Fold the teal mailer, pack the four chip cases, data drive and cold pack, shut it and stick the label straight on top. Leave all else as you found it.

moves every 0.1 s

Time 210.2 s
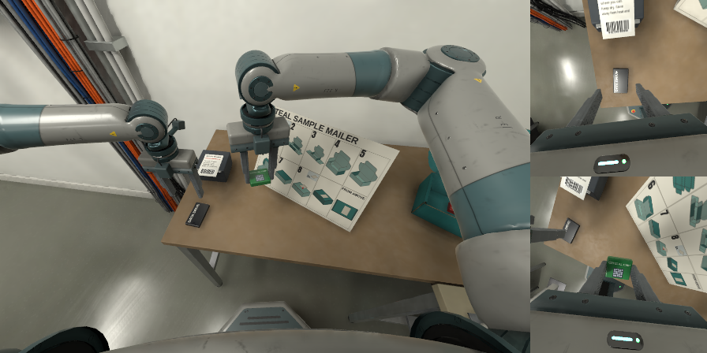C550 R498596338499600500597501523055e583533343 L438623339499600500600501492080e362542307 E498550

R531461524500496499500 L505540493501508500500
R529459525500496499500 L504539493500507500500
R523458525500497500500 L503537494500506499500
R516458524500497500500 L502535496500505500500
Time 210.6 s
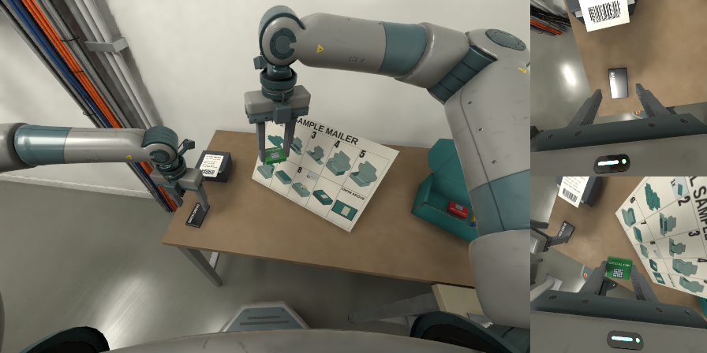C550 R507583346500600499596501527055e591527340 L440637337499600500599501483080e363549308 E498550

R508469516 L501530497
L501526498500502500500
L500521499
R501499499 L500517499
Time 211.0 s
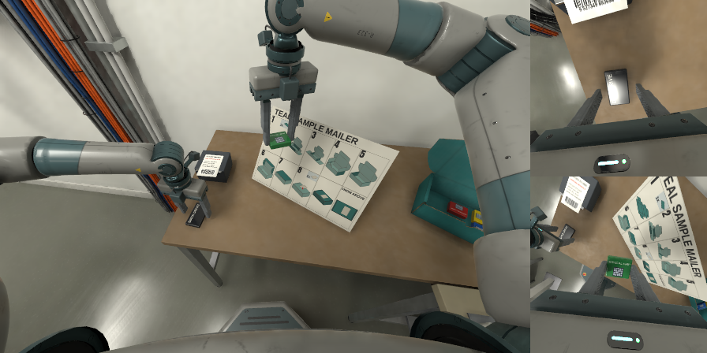C550 R509575351500600499596500529055e592523339 L440647336500600499598500480080e364555308 E498550

L500511499501500500500
hold
hold
hold
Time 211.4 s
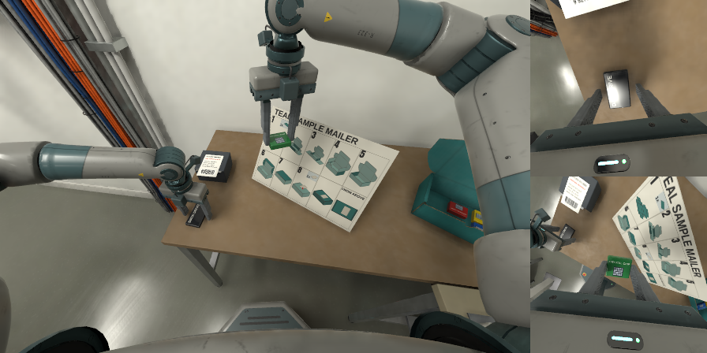C550 R509575351500600499596500529055e592523339 L440650336500600500598500480080e364557308 E498550

L501501500e502498503
L501504500
L501506501
L501506500
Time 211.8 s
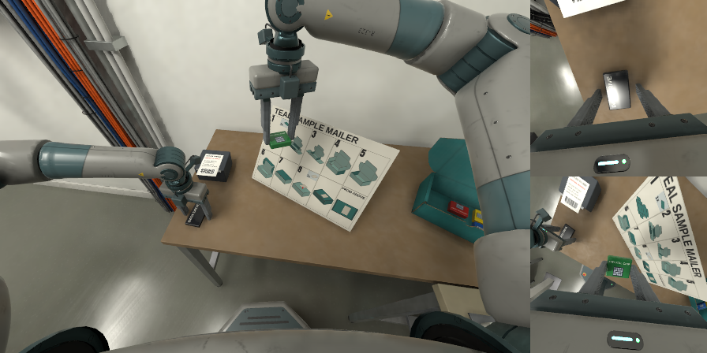C550 R509575351500600499596500529055e592523339 L440650336500600500598500480080e364556309 E498550

hold
hold
hold
hold
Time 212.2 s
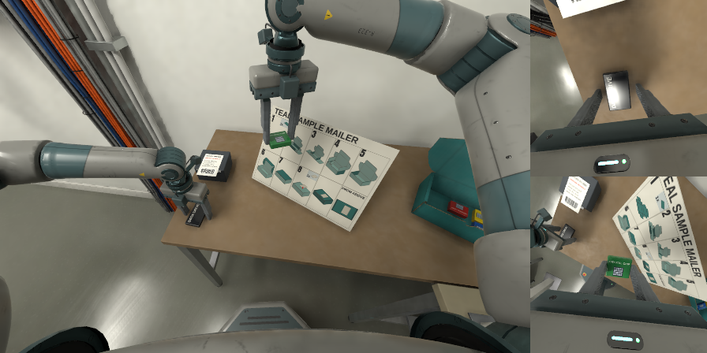C550 R509575351500600499596500529055e592523339 L440651337500600500598500480080e364556309 E498550

L501502499500500500493
L501500499
hold
L501500499500500500493
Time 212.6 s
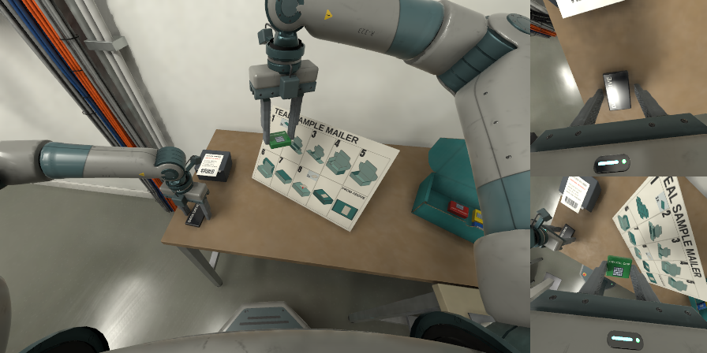C550 R509575351500600499596500529055e592523339 L440651337500600500598500480066e364556309 E498550

hold
hold
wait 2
L501500499500500500493
hold
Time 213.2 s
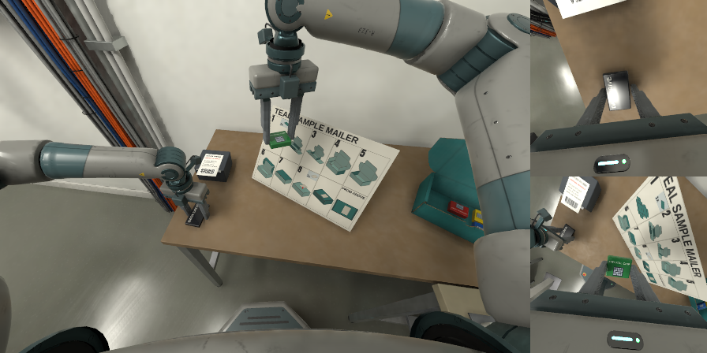C550 R509575351500600499596500529055e592523339 L440651337500600500598500480059e364556309 E498550

L501500499500500500493
hold
L501500499500500500493
hold
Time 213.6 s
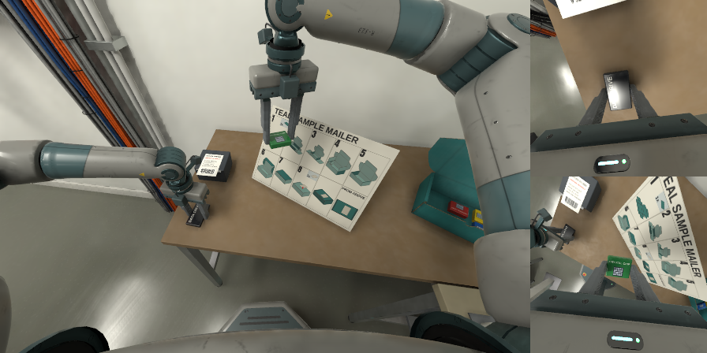C550 R509575351500600499596500529055e592523339 L440651337500600500598500480053e364556309 E498550

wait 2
L500497499
L500494499
L501489499
L501486499
L501489499
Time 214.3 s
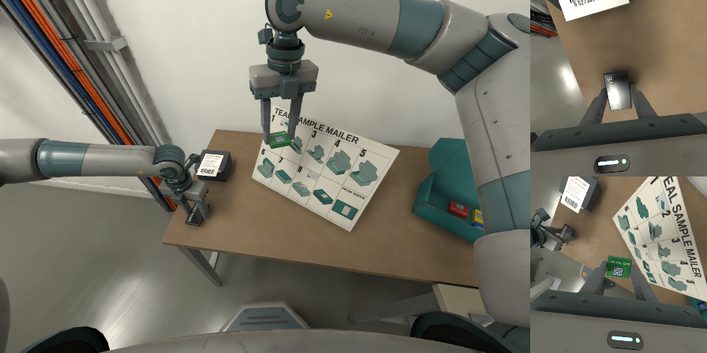C550 R509575351500600499596500529055e592523339 L440648336500600500598500480053e364555308 E498550

hold
hold
hold
L501489499
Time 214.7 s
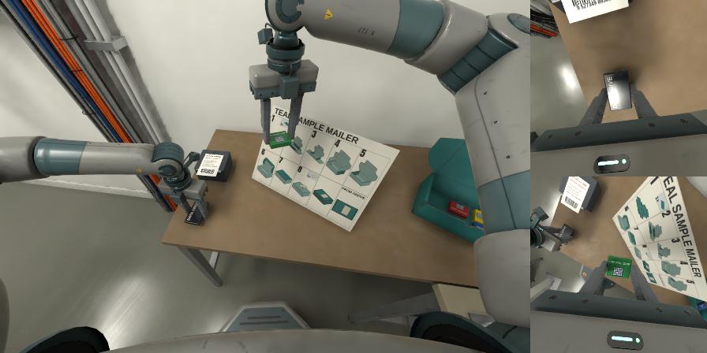C550 R509575351500600499596500529055e592523339 L440647337500600500598500480053e364554308 E498550

L500479499
L500466500500498500500
L500459501500496500500
L500454502500494500500
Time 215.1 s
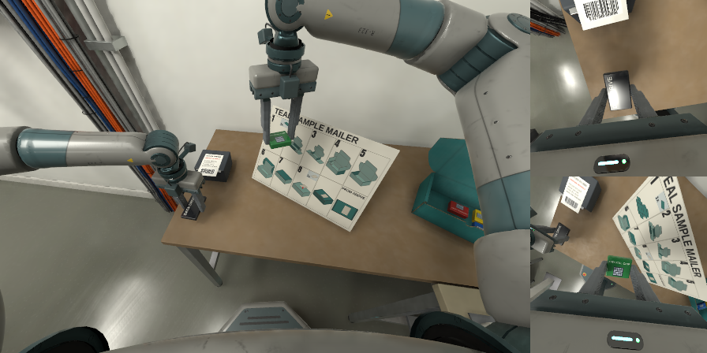C550 R509575351500600499596500529055e592523339 L440636337500600500598500482053e363550308 E498550

Re498502501 L499451504500493501500e498472499
Re500497500 L497451505500492501500
L496451506500491501500
L495451507500490500500
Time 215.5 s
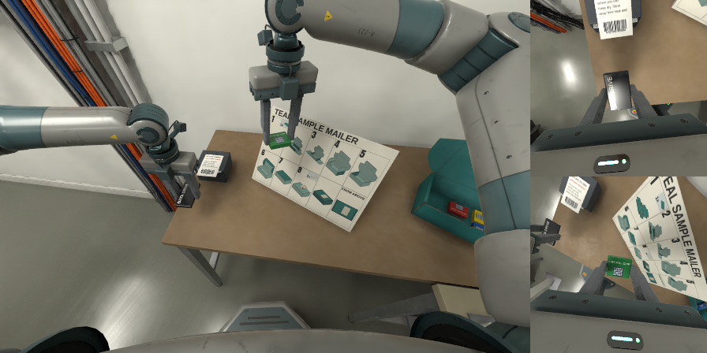C550 R509575351500600499596500529055e592523338 L438620339499600500600501492053e362541306 E498550

L494452508499489500500
L494452510499489500500
L493452510500489500500
L493452511500489500500
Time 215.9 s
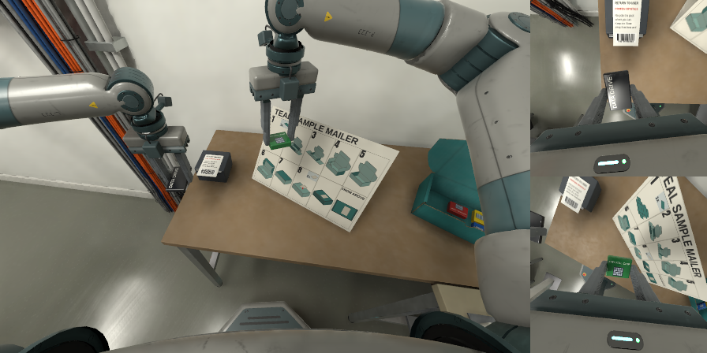C550 R509575351500600499596500529055e592523338 L436604343500600500600500505053e361533304 E498550

L493451510500488500500e501476496
L493451510500488500500
L493451509500488501500
L495451507500489501500
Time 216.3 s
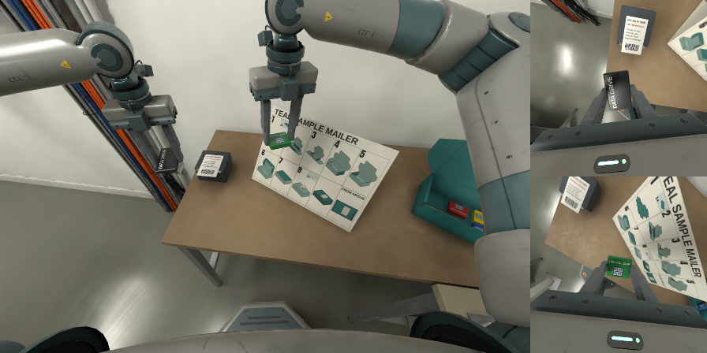C550 R509575351500600499596500529055e592523338 L433588346500600500598500519053e360525302 E498550

L497452505500490501500e506476498
L499454503500492500500
L500460501500495500500
L501472500
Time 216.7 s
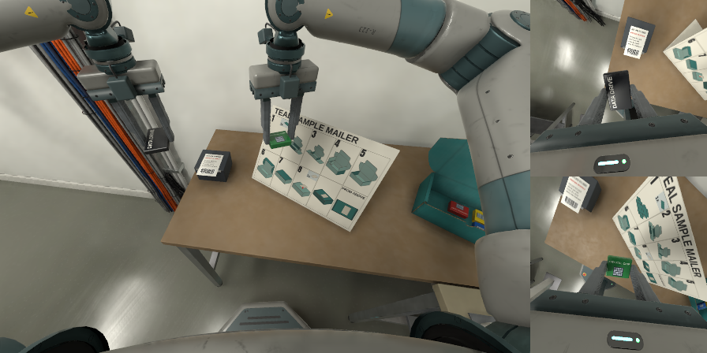C550 R509574351500600499596500529055e592522338 L432572348500600500596500528053e362517301 E498550

hold
hold
hold
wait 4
L501499498
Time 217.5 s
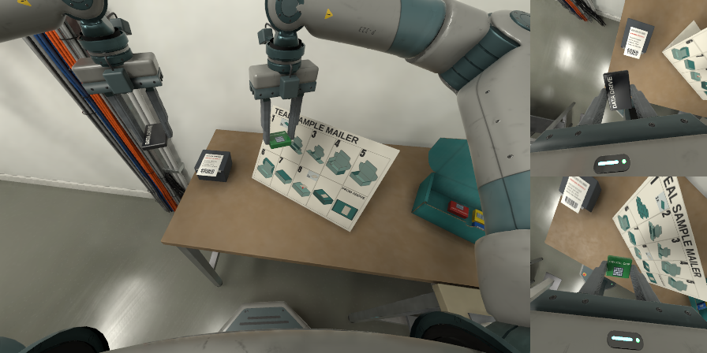C550 R509575351500600499596500529055e592522338 L432571348500600499596500528053e363515301 E498550

hold
hold
B501499498
B503497491
B505493480
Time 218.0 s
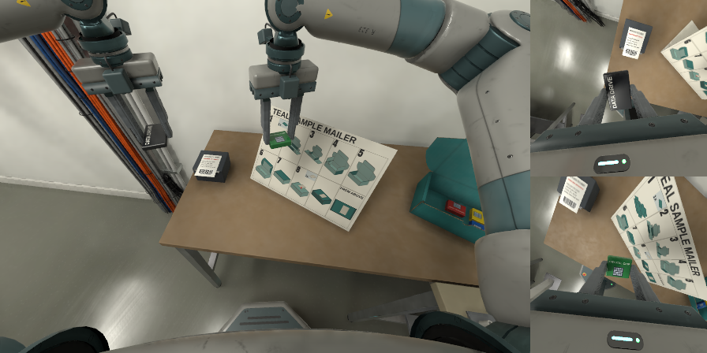C550 R509574351500600499596500529055e592522339 L433571348500600500596500528053e362515300 E498550

B508488469
B511484459
B513481450
B515478441
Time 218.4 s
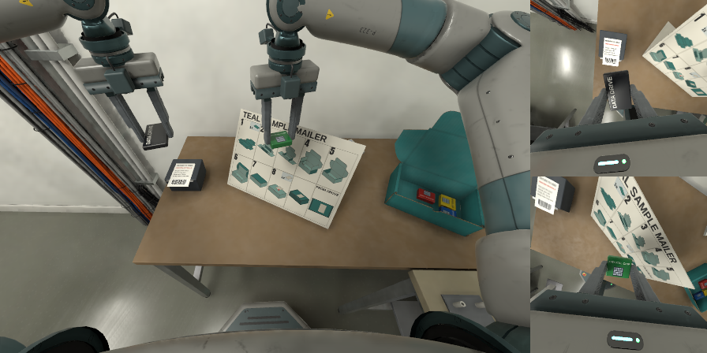C550 R509575351500600499596500529055e589522339 L433571348500600499596500528053e360515298 E498550

B517475433
B518472427
B519470422
B520469418
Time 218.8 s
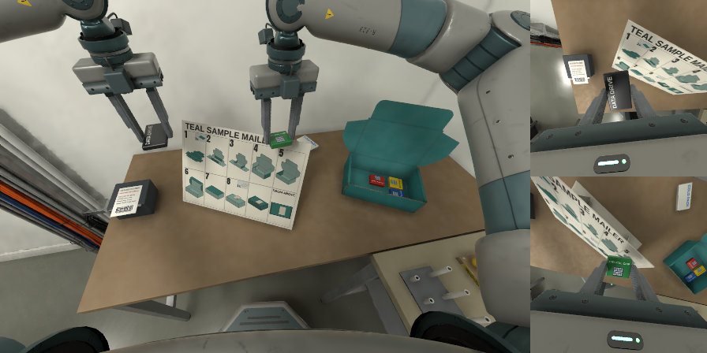C550 R509575351500600499596500529055e588522340 L433571348500600499596500528053e359515296 E498550

L503498498 B520468415
B520468415
B520468416
B520469419
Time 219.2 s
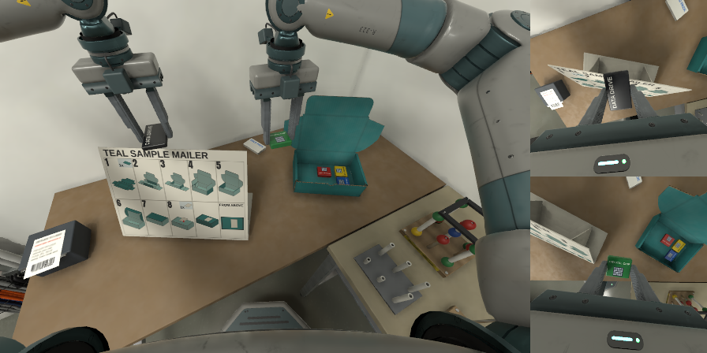C550 R509575350500600499596501529055e587522339 L433571347500600499596500528053e359515295 E498550

L500499498501499500500 B519471422
B518473427
B517475434
L500498498 B515478442
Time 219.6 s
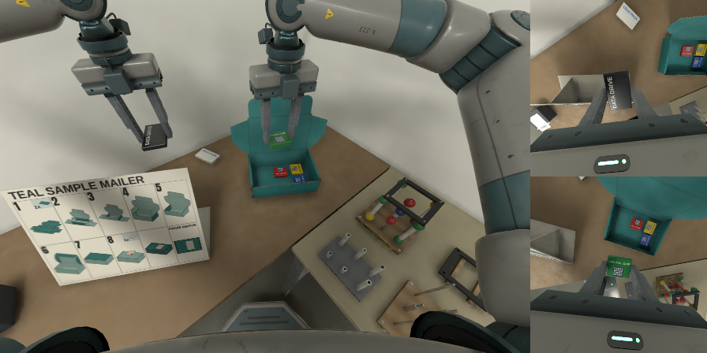C550 R509575350500600499596501529055e592522338 L432571347500600500596500529053e362515301 E498550

B512482450
B510486460
B508489471
B505493481
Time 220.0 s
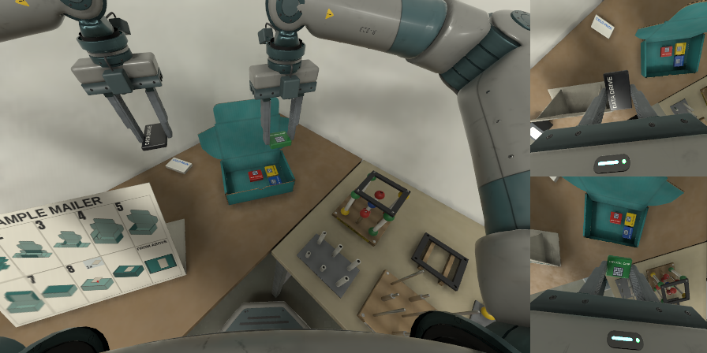C550 R509575350499600499596501529055e590522338 L432570347500600500596500529053e361515299 E498550

hold
hold
hold
hold
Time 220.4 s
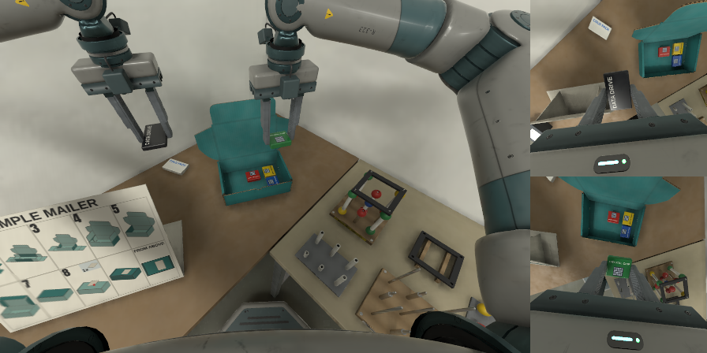C550 R509574351500600499596500529055e592522339 L432571347500600500596500529053e363515301 E498550

hold
hold
hold
hold
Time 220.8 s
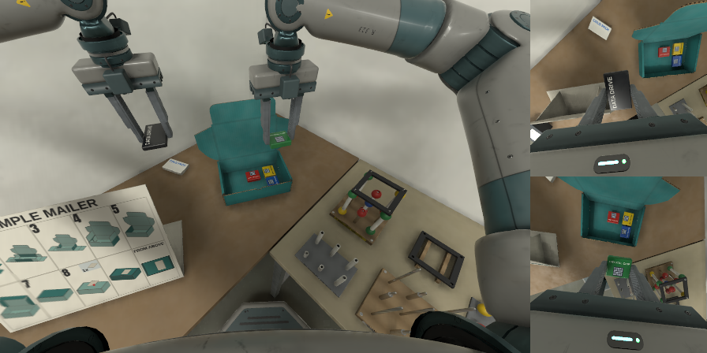C550 R509575351500600499596500529055e592522338 L432571348500600500596500529053e362515301 E498550

hold
R495512505
R489526511
R484539515500501500500
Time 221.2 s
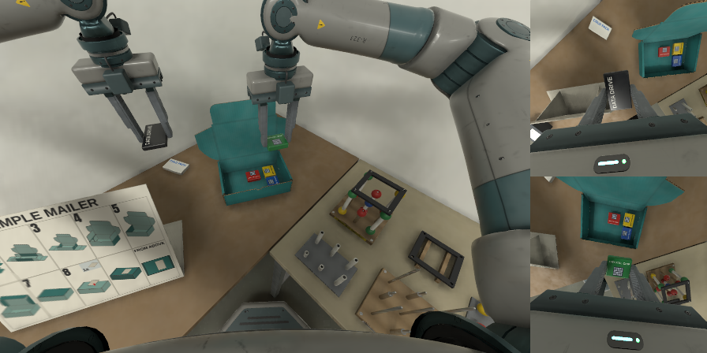C550 R507580353500600499596500529055e590524340 L432571348500600500596500529053e362515301 E498550

R483543517
R482544516
R483545516
R484546514501501501500
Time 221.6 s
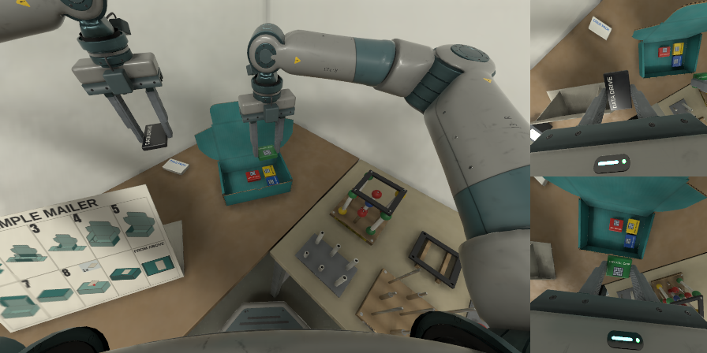C550 R501593358500600499596500528055e584534342 L432571348500600500596500529053e362515301 E498550

R485548513
R487549513
R488550512501501500500
R489550511
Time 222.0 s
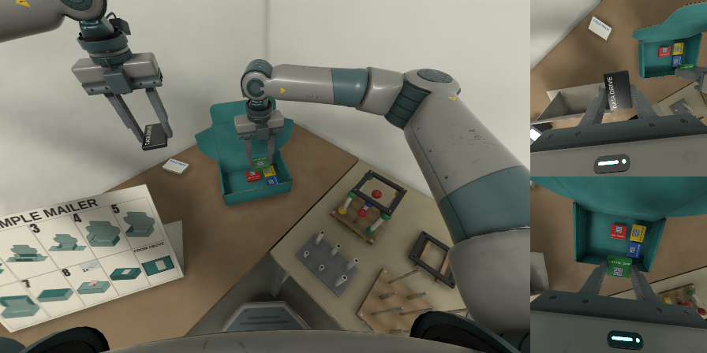C550 R496612364500600499596500527055e579544344 L432571348500600500596500529053e362515301 E498550

R491550508e485528502
R492550506
R494550505500501501500
R496550504
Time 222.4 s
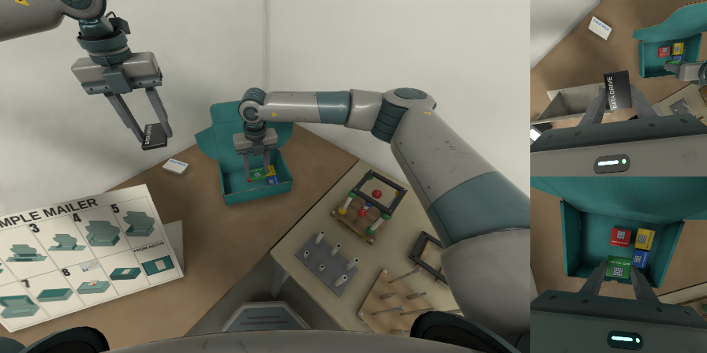C550 R493627366500600499596500526055e575553344 L433570347500600500596500529053e363515301 E498550

R497548503
R499542501
R501535501501500500500
R501527500
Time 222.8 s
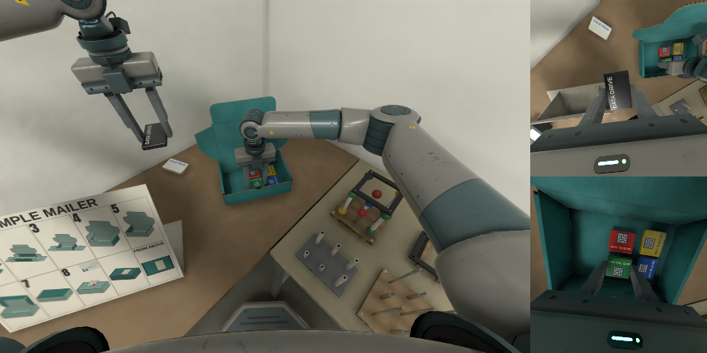C550 R492644367500600499597501526055e573563343 L433570347500600500596500529053e363515301 E498550

R501521499
R500512499
hold
hold
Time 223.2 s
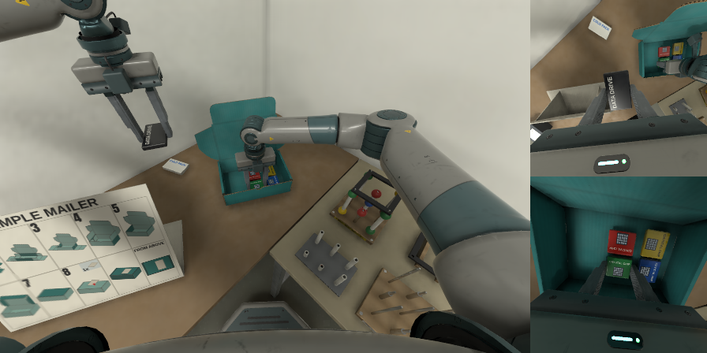C550 R492648368500600500597500525055e572565344 L432570348500600500596500529053e362515302 E498550

hold
R501501499
R501499499
R501498499
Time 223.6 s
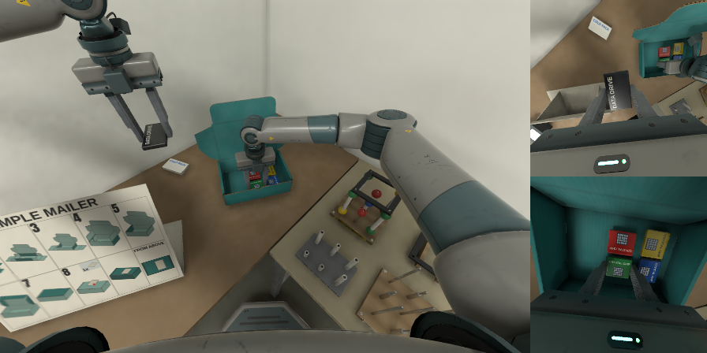C550 R492647368500600500597500525055e573565343 L432571348500600500596500529053e362515301 E498550

hold
hold
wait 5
R501499498
hold
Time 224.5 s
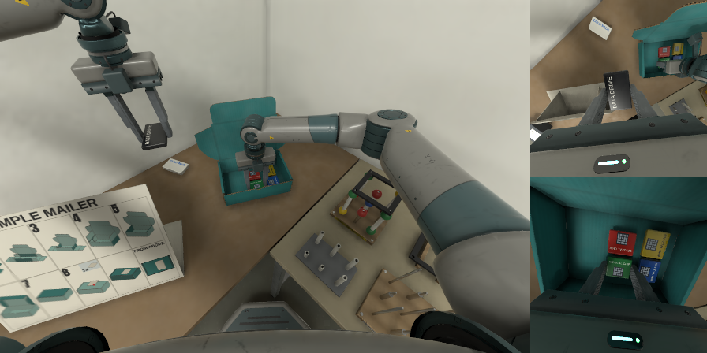C550 R492647367500600499597501526055e573565343 L433570348500600500596500529053e363515301 E498550

hold
hold
R501499499500500500514
R501499499500500500505
hold
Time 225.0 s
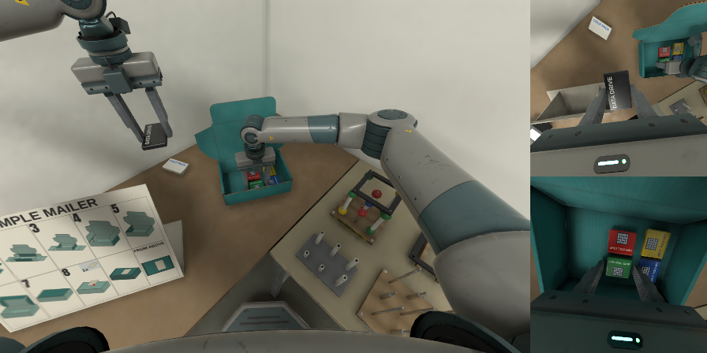C550 R492647367500600499597500526064e573565343 L433570348500600500596500529053e363515301 E498550

hold
hold
hold
R501483499 L506499501
R501467499 L511499504
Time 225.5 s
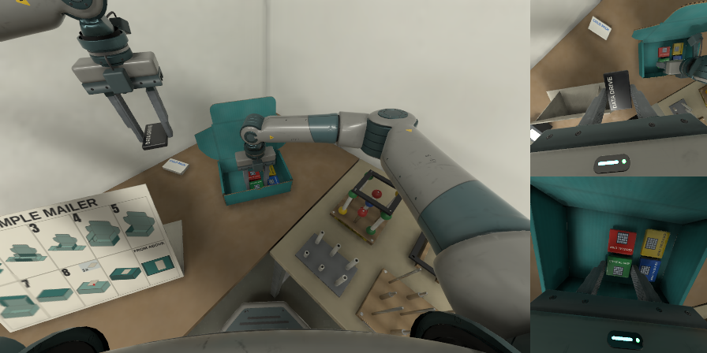C550 R492645367500600499597500526060e573565343 L433570348500600500596500529053e363515301 E498550

R504451501 L517501507
R508446502 L521504510
R514445504 L526509512
R519446506500501500500 L529513514
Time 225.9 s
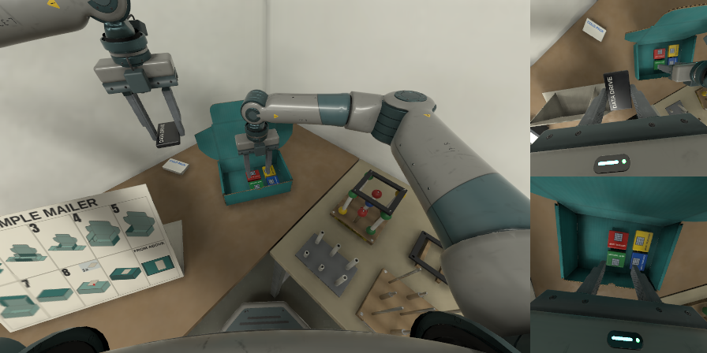C550 R495627368500600500597501525060e576555344 L440573352500600500596500529053e368515306 E498550

R526450508500504500500 L531518515501501500500
R532453511499508501500 L531522515e524506524
R536458513499513501500 L530525515
R538462514499518502500 L529528514500501500500
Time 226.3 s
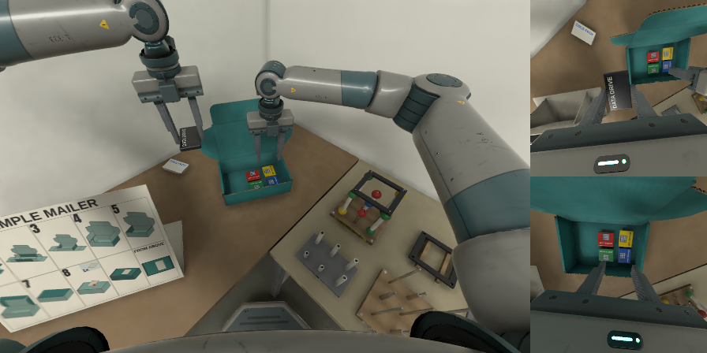C550 R503614372499600499598501518060e584546343 L449580356499600500596501528053e375517314 E498550

R537469514499521502500 L528529514
R535475513499522502500 L526531513
R532479513498523502500 L524532512
R530481512498523501500 L522533511
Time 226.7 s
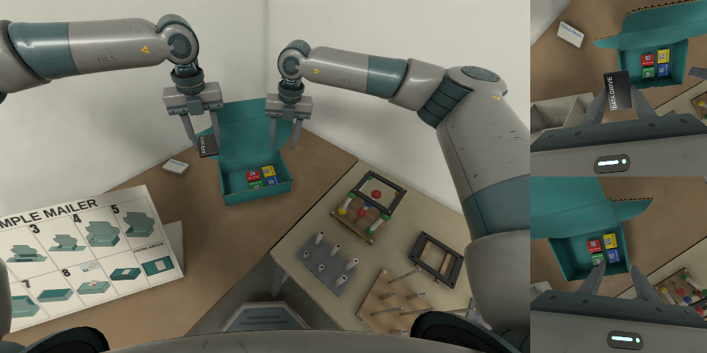C550 R516604377495600498599504489060e594541340 L458592362499600499596501527053e383522321 E498550

R529483511498523501500 L521534511501501499500
R528486510499523501500 L520535511e520518515
R528488511499523502500 L519537509
R528489511498523502500e516495493 L518537508
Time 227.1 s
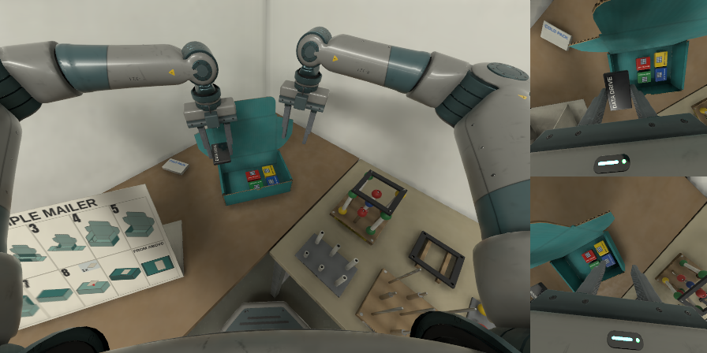C550 R526599381493600498593506462060e601539337 L465604366500600500596500526053e389528326 E498550

R527488511498522502500 L516538506
R527489510498522502500 L514538506
R526490509498522501500 L511540505
R526490509497523501500 L510540505
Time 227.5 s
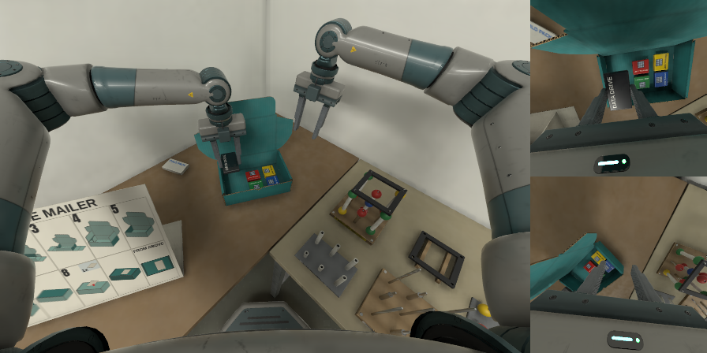C550 R535595385490600497579506439060e607537334 L470618368500600500596500526053e394536330 E498550

R524490508497523501500 L508541504
R523490508497523502500 L506542502500501500500
R523490507498522502500 L504541500
R523490507497522501500 L502540499
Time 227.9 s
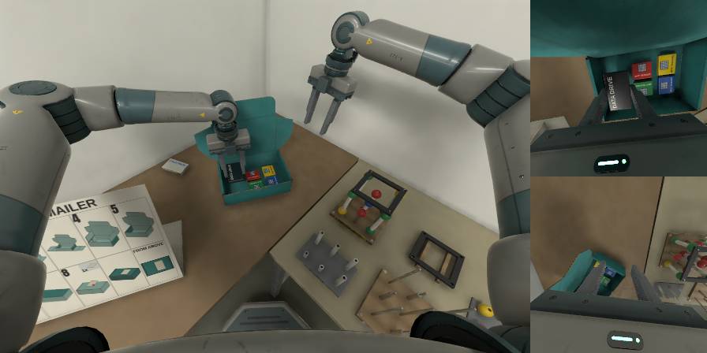C550 R543592388488599497560505420060e612536332 L472632369500600499597500526053e397545332 E498550

R526489507497521501500 L502538499501500500500
R527490507497519501500 L501535499
R521492504498513501500 L501529500
R511496501499507500500 L501524500e507513502
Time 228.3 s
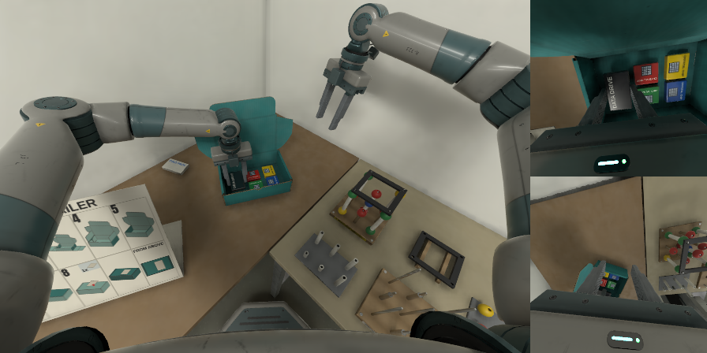C550 R551589391485599496542503409060e616535329 L472644369500600500597500526053e399552333 E498550

R502498499 L500519499
L499516499
hold
L499504499
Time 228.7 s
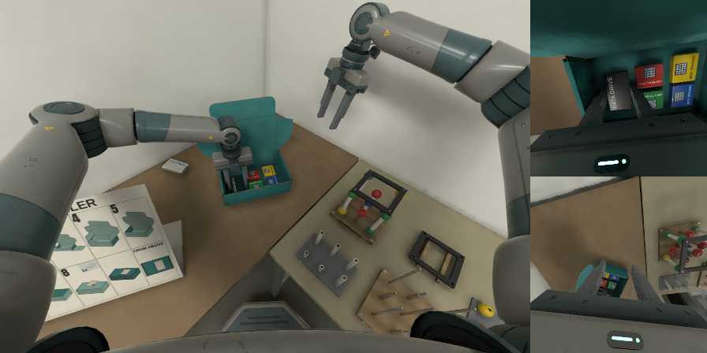C550 R552589391486599496541502409060e616535329 L473649370500600500597500526053e400555333 E498550

hold
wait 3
R498499499 L499499499
L498499500
hold
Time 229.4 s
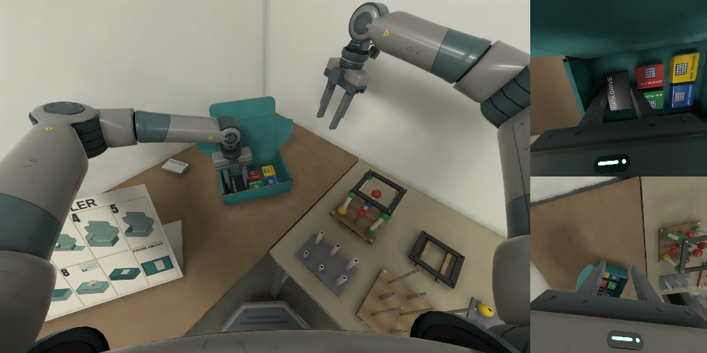C550 R551589391486599496542502409060e616535329 L472650370500600500597500526053e400555333 E498550

hold
hold
hold
L500499499500500500515
L500499499500500500505
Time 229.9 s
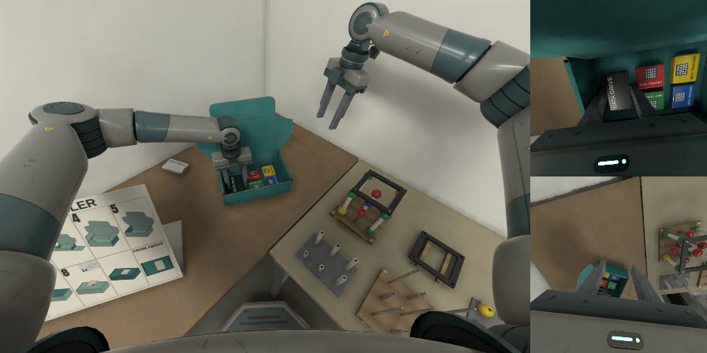C550 R551589391486599496542502409060e616535329 L472650370500600500597500526069e400555333 E498550

L500499499500500500493
hold
hold
L499500499500500500504
hold
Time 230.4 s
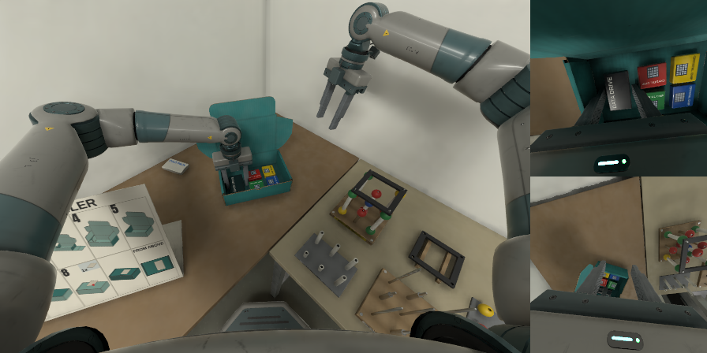C550 R551589391486599496542502409060e616535329 L472650370500600500597500526062e400555333 E498550

L499500499500500500496
L500491499
R499499499 L500476499
L501460499
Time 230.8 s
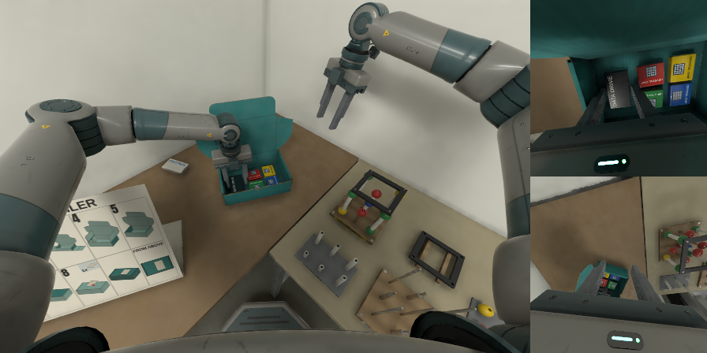C550 R551589391486599496542502409060e616535329 L472645370500600500597500526058e400554333 E498550

L500450497
L496447496
L489447494
L479451493500500500503
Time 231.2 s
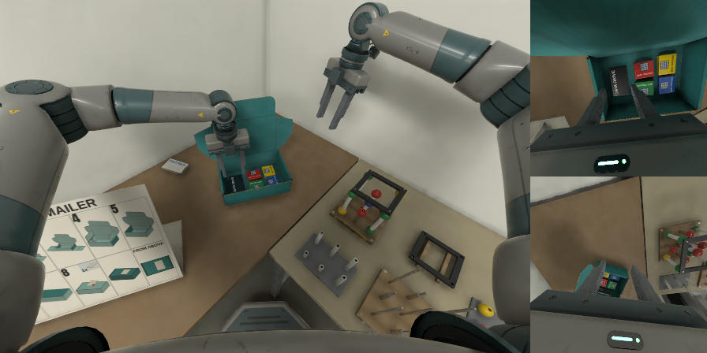C550 R551589391486599496542502409060e616535329 L470628369500600500597500526058e396544332 E498550

L467458491
L457466489500500500506e464480480
L451474489500499500500
L447481490499496500506
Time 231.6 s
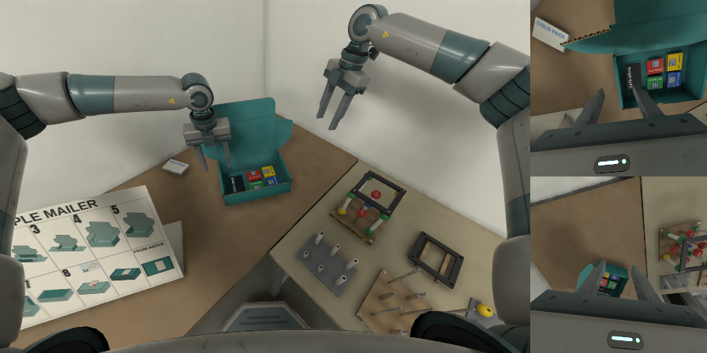C550 R551590391486599496542503409060e616536329 L456618366500600501597500526073e385537325 E498550

L445490491499491500500
L444495495499485500506
L444500499500481500500
L447503503500478501505e472502476
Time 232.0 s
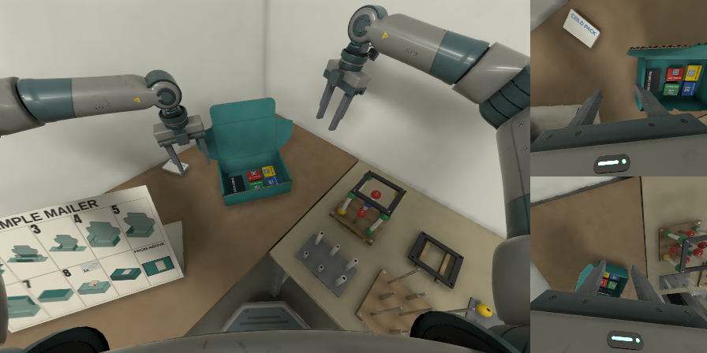C550 R551590391486599496542502409060e616536329 L438616365500600500591499542084e371537315 E498550

L451505506500478501500
L456507510500477501500
L460509515500478500500
L462512519500477500500
